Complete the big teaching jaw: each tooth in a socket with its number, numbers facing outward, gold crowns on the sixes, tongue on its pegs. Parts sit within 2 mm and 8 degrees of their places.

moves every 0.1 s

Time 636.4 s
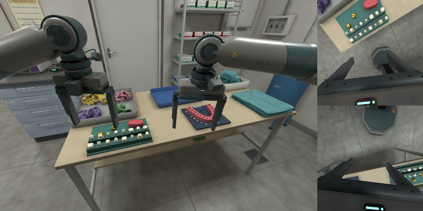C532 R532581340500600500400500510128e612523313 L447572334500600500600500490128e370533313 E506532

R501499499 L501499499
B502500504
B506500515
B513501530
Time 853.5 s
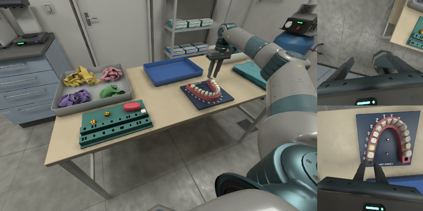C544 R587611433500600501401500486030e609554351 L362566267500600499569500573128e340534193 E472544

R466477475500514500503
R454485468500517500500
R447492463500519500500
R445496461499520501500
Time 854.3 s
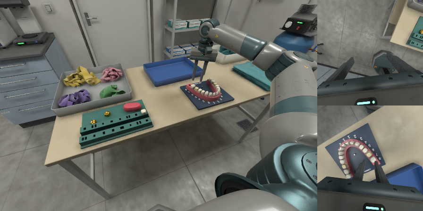C544 R555605412501600501404500528033e612554349 L362566267500600499569500573128e340534193 E472544

R442500458499521501500e484500511
R443499459499521501500e480500513
R443499460499520501500e476501515
R443499461499520501500e473501516
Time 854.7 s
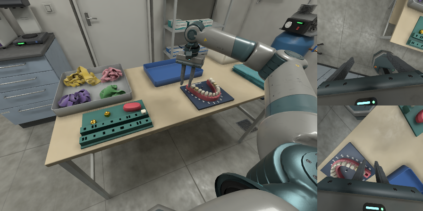C544 R536605399501600501413500550033e606554353 L362567267500600499569500573128e340535193 E472544

R442499461499520501500e469500517
R443499461499521501500e466500518
R443498460499521501500e463499516
R443499459499521500500e458500518
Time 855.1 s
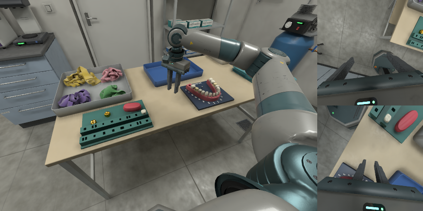C544 R517605386500600500428500569033e596554358 L362567267500600499569500573128e340535193 E472544

R442499458500521500500e455500518
R442500457500521500500e451498516
R443501457500520501500
R446503460500519501500
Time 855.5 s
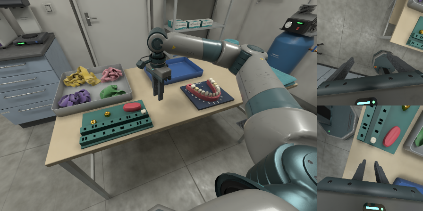C544 R497606373501600501446500584033e581553364 L362567267500600499569500573128e340535193 E472544

R452504466500517501500
R463508475499514501500
R475511483499511501500
R487511490
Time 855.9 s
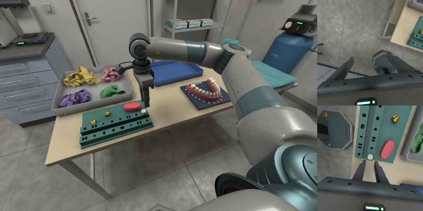C544 R484608363501600500462500592033e568554367 L362567267500600500569500573128e341534193 E472544

R496510495
R500508498
R501507499
R500505500
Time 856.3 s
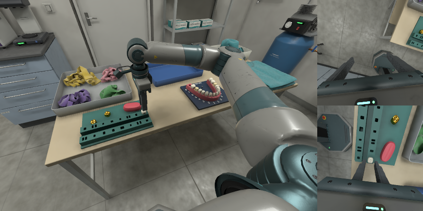C544 R482611362500600500464500593033e566556367 L362567267500600500569500573128e340534193 E472544

R500503499
hold
R501500499
hold
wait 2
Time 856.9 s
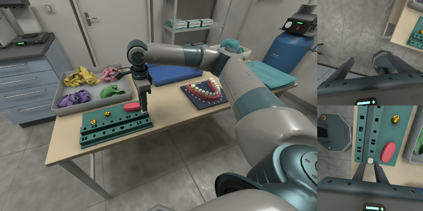C544 R482612362500600500464500593033e566556367 L362567267500600500569500573128e340534193 E472544

hold
R502499500
hold
R502500500
R502500500
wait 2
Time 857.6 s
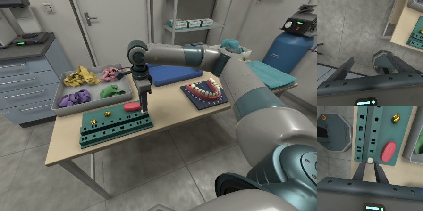C544 R482612362500600500464500593033e567557367 L362567267500600500569500573128e340534193 E472544

hold
R500502500
R499506500
R499514500
R500520499
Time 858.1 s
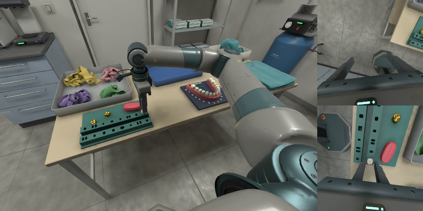C544 R482615363500600500464500593033e566558367 L362567267500600500569500573128e340534193 E472544

R501519499
R502514499
hold
hold
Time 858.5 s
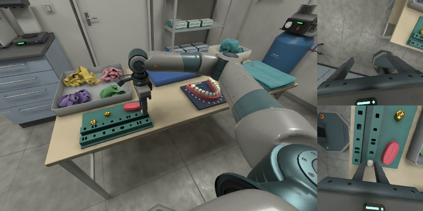C544 R482620362500600500464500593033e567561367 L362567267500600500569500573128e340534193 E472544

hold
R501500499500500500467
hold
hold
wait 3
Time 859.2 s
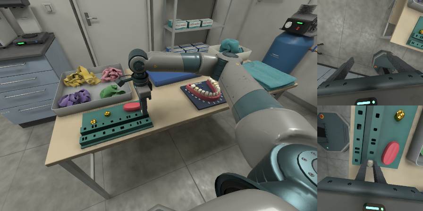C544 R482620362500600500464500593023e567561367 L362567267500600500569500573128e340534193 E472544

R501492499
R501483499500501500500
R500469499500504500500
R501458500500508500500
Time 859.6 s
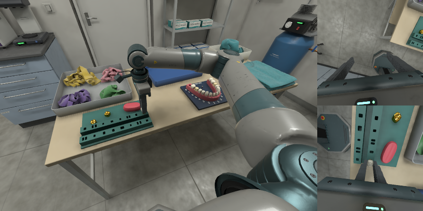C544 R482614362500600500466500594023e566559367 L362567267500600500569500573128e340534193 E472544

R509453506500513500500e504473500 Le500500503
R520456513500518500500e515473497
R533467524500521500500 Le500500502
R542478533500523500500
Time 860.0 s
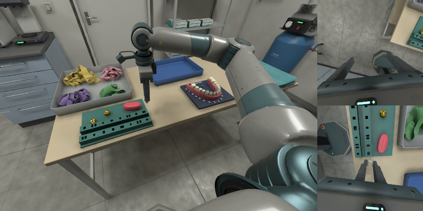C544 R487600366500600500483500598023e571548366 L362565267500600500569500573128e341534193 E472544

R547487538500524500500
R549494539500525500500
R548497538501524500500
R548499538501524499500
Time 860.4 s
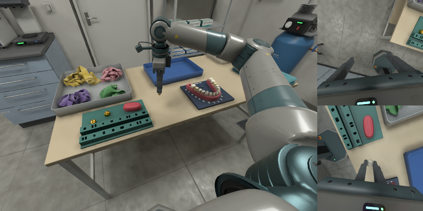C544 R504598380500600500514500599023e584548363 L362566267500600500569500573128e340534193 E472544

R548500538501524499500
R549499539500525500500
R549499540500525500500
R549499540501525500500
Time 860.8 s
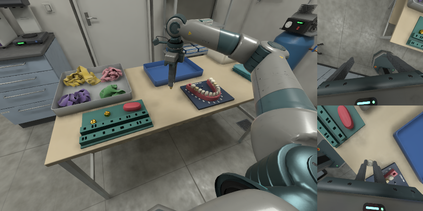C544 R520598394500600499542501591023e594549359 L362566267500600500569500573128e340534193 E472544

R549500538501524499500
R548500536501524499500
R549500536501524500500
R549499536501525500500
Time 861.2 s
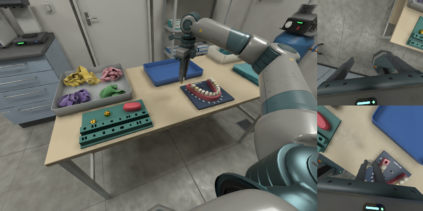C544 R536598406500600499565501576023e601550356 L362566267500600500569500573128e340534193 E472544

R548502537501524500500
R544506535501523500500
R534512529501520499500
R524517521501516499500
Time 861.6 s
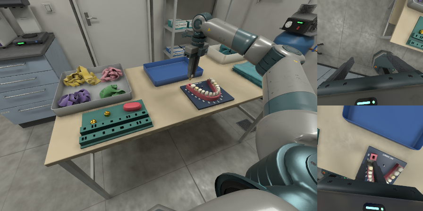C544 R550601417499600500583501556023e604551354 L362566267500600500569500573128e340534193 E472544

R513518512501510499500
R506516505
R502513502
R501511500
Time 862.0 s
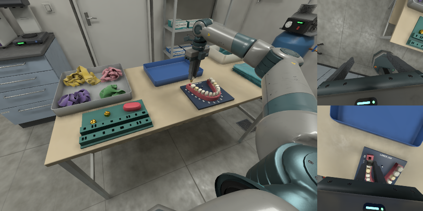C544 R552606419500600500586500551023e604553354 L362566267500600500569500573128e340534193 E472544

R500509500
R500507499
R500505499
R500503499
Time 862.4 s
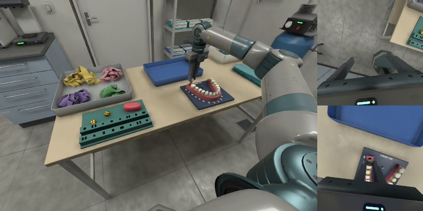C544 R552609420500600500586500551023e605554354 L362566267500600499569500573128e340534193 E472544

R500502499
hold
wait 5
R500498498
hold
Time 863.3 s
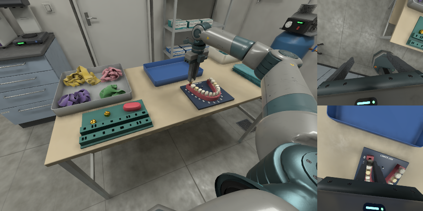C544 R552610420500600500586500551023e605554354 L362566267500600499569500573128e340534193 E472544

hold
R500499499
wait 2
R500500499
R499501499
R499503500500501500500
R499504500
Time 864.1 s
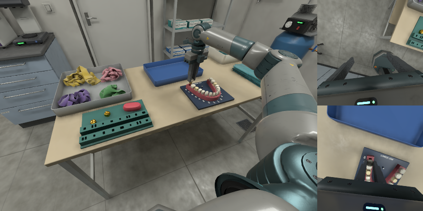C544 R551610420500600500586500551023e604554354 L362566267500600500569500573128e340534193 E472544

R500506500
R501506499
R501506499e500500500
R501506499e499498501
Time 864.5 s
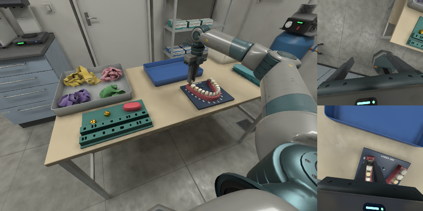C544 R551613420500600500586500550023e605555354 L362566267500600499569500573128e340534193 E472544

R500506499e498500501
R500506499
R500507499
R501506499
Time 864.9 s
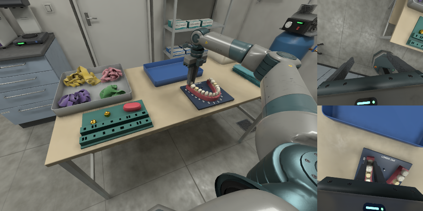C544 R551615420500600500586500550023e605556354 L362567267500600500569500573128e340534192 E472544

R501506499
R501506499
R501507499
R501506499
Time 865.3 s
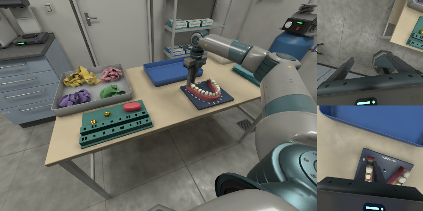C544 R552618420500600500586500550023e605557353 L362567267500600500569500573128e340534192 E472544

hold
hold
hold
R501500500
hold
